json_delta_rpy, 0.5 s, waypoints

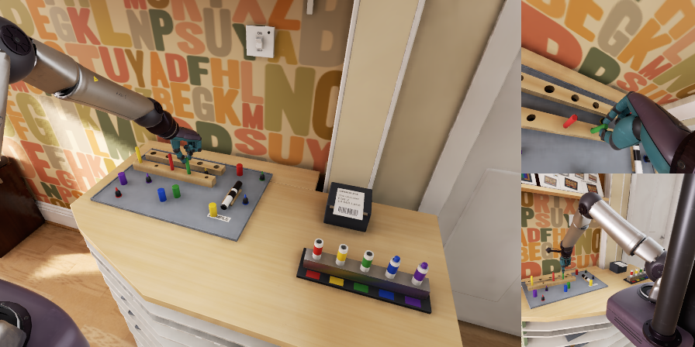R 722 91 97, 0 0 -100, 95 -30 0, 2, tips 15 33 124, 16 55 125, 7 44 73, -10 40 65, -21 39 58. Base. Camera 18 -400 643, 76 26 -59, 32 -95 0

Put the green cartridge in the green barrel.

{"arm": {"position": {"x": -0.5, "y": -1.5, "z": 33.5}, "grip": 0.00, "thumb": {"thumb_x": 0.9, "thumb_y": 12.4, "thumb_z": -3.7}, "index": {"index_x": 1.9, "index_y": -10.6, "index_z": -3.5}, "middle": {"middle_x": 0.0, "middle_y": 0.1, "middle_z": -5.9}, "ring": {"ring_x": 0.1, "ring_y": -0.2, "ring_z": -5.9}, "little": {"little_x": 0.5, "little_y": 0.1, "little_z": -4.6}}, "base": {"forward": 0.0, "left": -0.2, "turn_left": 0.0}}
